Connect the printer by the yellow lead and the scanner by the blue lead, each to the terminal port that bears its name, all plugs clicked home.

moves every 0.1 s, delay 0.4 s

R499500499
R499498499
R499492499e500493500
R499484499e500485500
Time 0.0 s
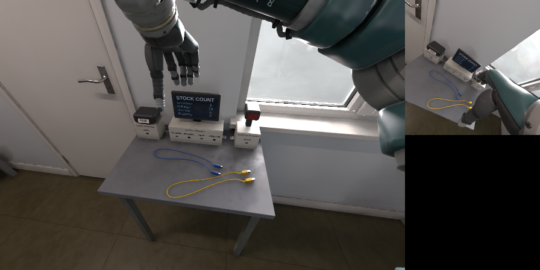C540 R482535330500600500518500598096t515488623i521606624m504606625r487607622l472604602e557510295 E510541

R499477498e500479500
R499475499e499478500
R499475499e499478500
R499478499e500479500
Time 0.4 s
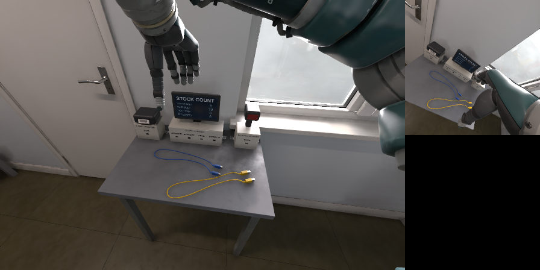C540 R482535330500600500518500598096t515488623i521606624m504606625r487607622l472604602e557510294 E510541

R499480499e500480500
R499481499e500481501
R499479499e500480501
R498478499e500479501
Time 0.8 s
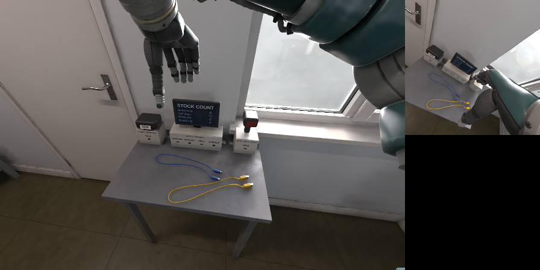C540 R482533330500600500518500598096t515488623i521606624m504606625r487607622l472604602e557510294 E510541

R498478499e500478500
R499481499e500480501
R499486499e502484502
hold
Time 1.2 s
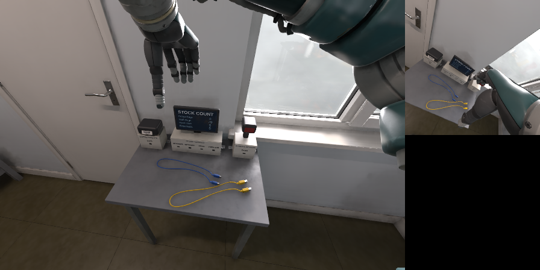C540 R482534330500600500518500598096t515488623i521606624m504606625r487607622l472604602e557510294 E510541

hold
hold
hold
hold
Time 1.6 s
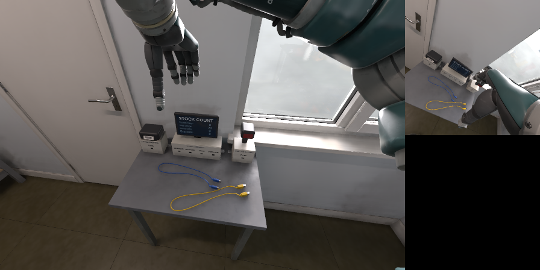C540 R482535330500600500518500598096t515488623i521606624m504606625r487607622l472604602e557510295 E510541

hold
B501504500
B502511501
B504519501
B506527501
